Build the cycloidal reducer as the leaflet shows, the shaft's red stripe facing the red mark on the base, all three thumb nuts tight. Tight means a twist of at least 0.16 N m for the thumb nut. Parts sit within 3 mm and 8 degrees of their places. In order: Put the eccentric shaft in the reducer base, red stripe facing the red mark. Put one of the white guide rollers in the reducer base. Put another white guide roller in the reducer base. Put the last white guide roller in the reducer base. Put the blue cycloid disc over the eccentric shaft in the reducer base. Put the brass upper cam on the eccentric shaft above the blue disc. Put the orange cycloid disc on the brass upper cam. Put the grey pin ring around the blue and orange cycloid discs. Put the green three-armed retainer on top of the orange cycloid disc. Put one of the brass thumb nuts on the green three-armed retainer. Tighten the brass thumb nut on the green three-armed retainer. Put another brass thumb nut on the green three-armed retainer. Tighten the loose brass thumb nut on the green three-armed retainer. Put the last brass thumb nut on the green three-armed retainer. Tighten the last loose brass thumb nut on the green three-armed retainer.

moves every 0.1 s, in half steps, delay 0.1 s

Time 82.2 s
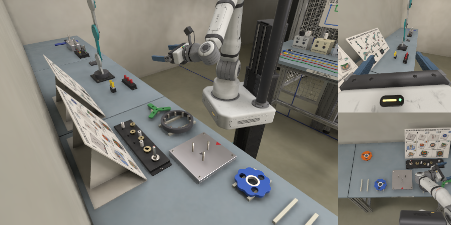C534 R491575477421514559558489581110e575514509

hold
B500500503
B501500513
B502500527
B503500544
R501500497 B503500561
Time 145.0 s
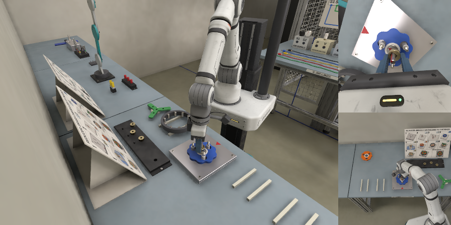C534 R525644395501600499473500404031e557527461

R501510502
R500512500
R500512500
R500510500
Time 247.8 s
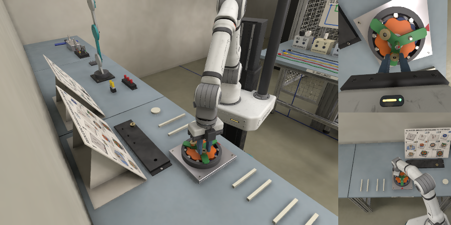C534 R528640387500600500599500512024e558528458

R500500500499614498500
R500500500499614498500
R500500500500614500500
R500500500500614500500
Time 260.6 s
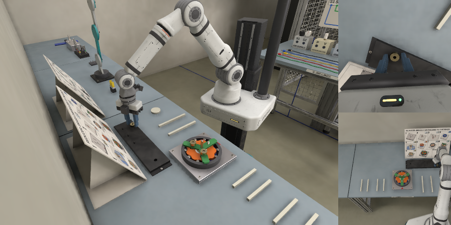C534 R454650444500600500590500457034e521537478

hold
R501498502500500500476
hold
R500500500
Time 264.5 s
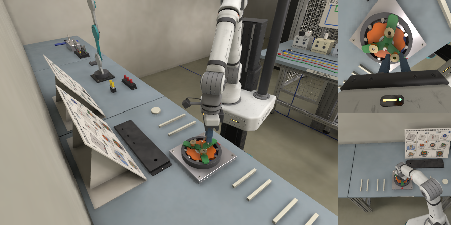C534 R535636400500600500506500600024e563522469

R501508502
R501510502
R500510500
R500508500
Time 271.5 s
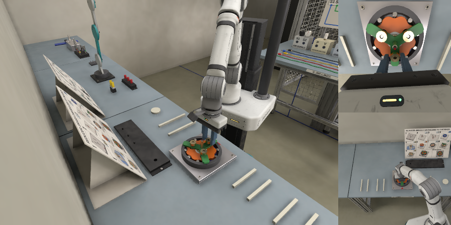C534 R535640400500600500425500566029e563523468

hold
R500500500500500500483
hold
hold
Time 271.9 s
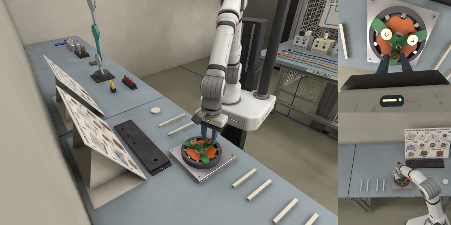C534 R535640400500600500422500562026e563523467

R500498500
R500498500500508500500
R500498500500546500500
R500498500500586500500
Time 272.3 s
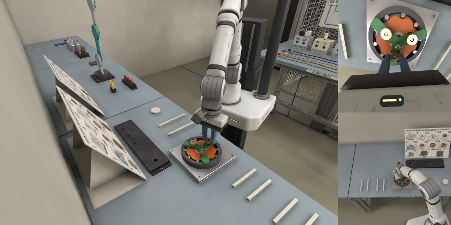C534 R535640400500600500430500572023e563523467

R500498500500610500500
R500498500500614500500
R500498500499614498500
R500498500497614499500
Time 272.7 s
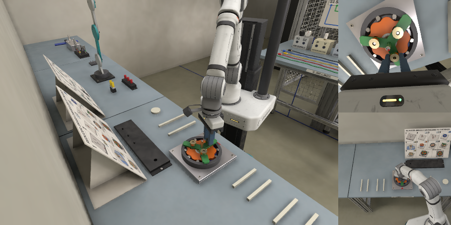C534 R535640400500600500492500600023e563523467

R500498500500614500500
R500498500500614500500
R500498500500614500500
R500498500500614500500
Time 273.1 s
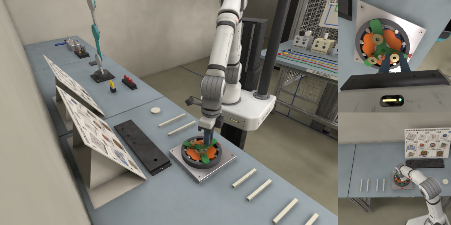C534 R535640400500600500567500574023e563523467

R500498500500614500500
R500498500500614500500
R500498500500614500500
R500498500499614498500
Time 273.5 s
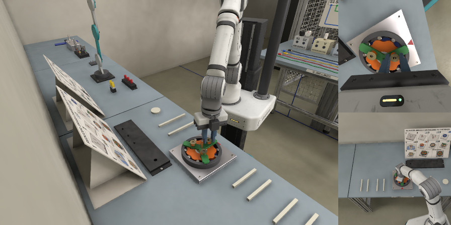C534 R535640400500600500600500502023e563523467

R500498500499614498500
R500498500500614500500
R500498500500614500500
R500498500499616498500
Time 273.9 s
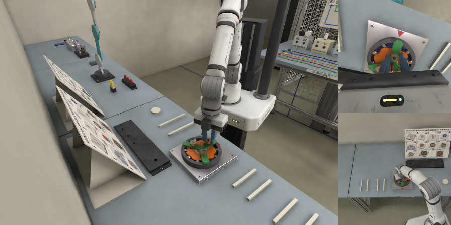C534 R535640400500600500562500422023e563523467

R500498500499616498500
R500498500500614500500
R500498500500614500500
R500498500498614501500
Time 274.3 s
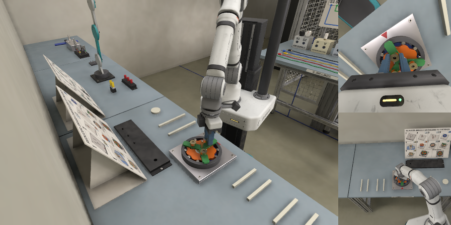C534 R535640400500600500495500400023e563523467

R500498500498614501500
R500498500500614500500
R500498500499614498500
R500498500497614499500
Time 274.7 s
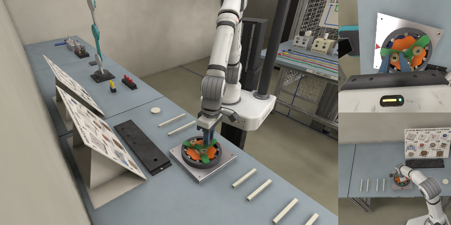C534 R535640400500600501424500435023e563523467

R500498500500614500500
R500498500500606500514
R500498500500570500506
hold
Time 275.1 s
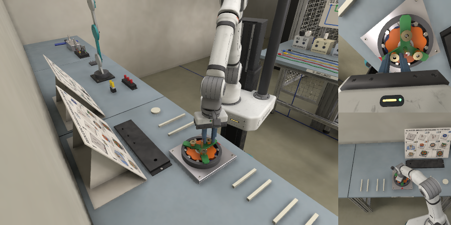C534 R535640400500600500400500506023e563523467

hold
hold
hold
hold
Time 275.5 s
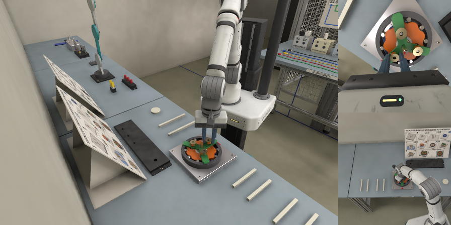C534 R535640400500600500401500511029e563523468

hold
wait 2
R500500500500456500500
R500500500500410500500
R500500500500388500500
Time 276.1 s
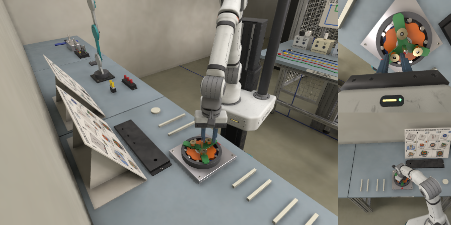C534 R535640400500600500400500491029e563523467

R500498500500386500500
R500498500500386500500
R500500500500386500500
R501500502500386500500
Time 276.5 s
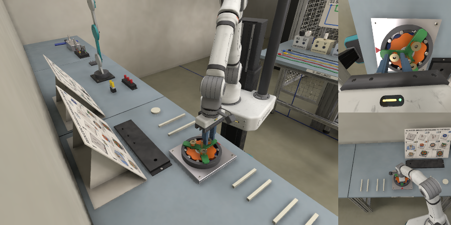C534 R535640400500600500438500421029e562523467

R501500502498386501500
R500498500498386501500
R500500500501386502500
R500500500501386502500
